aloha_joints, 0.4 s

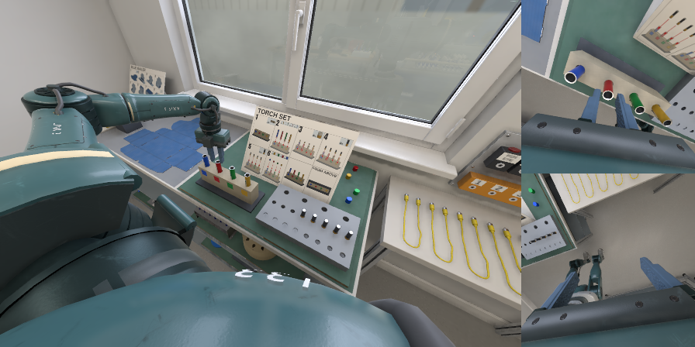R joints -13 131 37 95 -48 101 -153, 380 -336 499, 0 0 -100, 0 -100 0, 110. L joints 103 81 -115 92 -88 79 -149, 402 500 168, -3 -1 -100, 36 -93 -1, 28. Torso joints 459. Base. Head 38 44. Camera 94 50 590, 57 44 -70, 61 -79 0
[1.799, 1.412, -2.015, 1.597, -1.528, 1.381, -2.603, 0.25, -0.235, 2.278, 0.638, 1.656, -0.844, 1.770, -2.663, 1.00, 0.459, 0.000, 0.000, 0.000, 0.659, 0.769]

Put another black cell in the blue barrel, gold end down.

[1.816, 1.392, -1.989, 1.663, -1.530, 1.420, -2.517, 0.25, -0.235, 2.278, 0.638, 1.655, -0.845, 1.770, -2.664, 1.00, 0.459, 0.000, 0.000, 0.000, 0.657, 0.768]
